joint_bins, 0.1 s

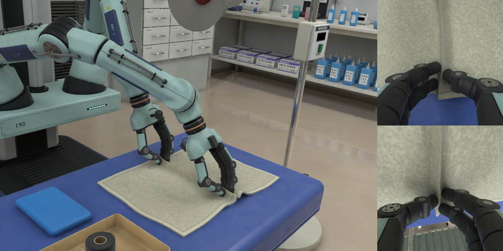R joints -13 74 10 52 -54 41 -56, 867 61 28, 48 19 -86, 1 98 22, 0, tips 0 -14 176, 15 10 177, -15 8 179. L joints -47 53 -32 109 -41 23 139, 617 63 28, 36 17 -92, -1 -98 -19, 2, tips 0 15 176, 15 -7 179, -15 -13 177. Torso joints 152. Camera 1395 -731 569, -60 71 -36, 74 66 7

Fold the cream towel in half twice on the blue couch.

133 125 137 130 134 124 126 0 128 128 128 128 128 128 128 128 128 129 121 128 130 127 132 123 0 128 128 128 128 128 128 128 128 128 128
